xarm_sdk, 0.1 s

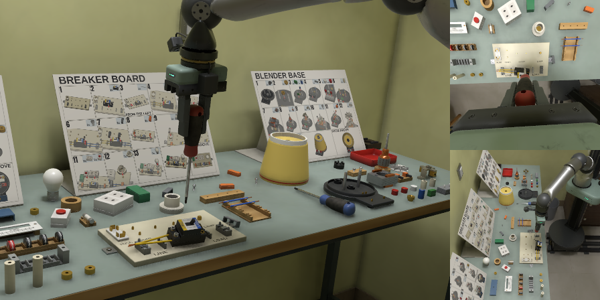R 719 53 239, 2 -7 -100, -72 -69 3, 32. Camera 601 1122 500, 5 -96 -27, -99 -7 9
arm.set_servo_cartesian([719.4, 53.4, 239.2, 178.0, -3.6, -45.9])
arm.set_gripper_position(248)

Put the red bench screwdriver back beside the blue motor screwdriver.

arm.set_servo_cartesian([716.3, 49.3, 239.2, 177.5, -4.0, -37.8])
arm.set_gripper_position(4)
